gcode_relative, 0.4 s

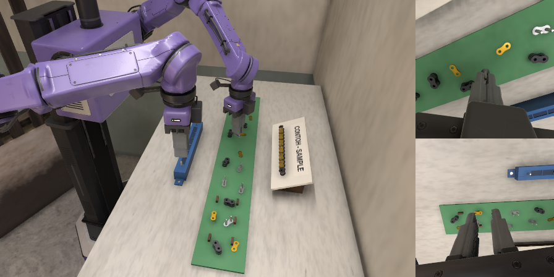R 456 -324 210, -1 0 -100, -23 97 0, 22. L 532 -38 73, 0 0 -100, -47 -88 0, 4. Base. Camera 656 -802 643, -22 75 -62, 96 28 0

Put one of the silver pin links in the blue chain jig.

T1 G91 G1 X60.0 Y-10.6 Z-49.2 A-0.4 B0.3 C15.3 S22.5
T2 G91 G1 X-40.3 Y-6.4 Z9.2 A-0.2 B0.3 C-15.8 S0.0
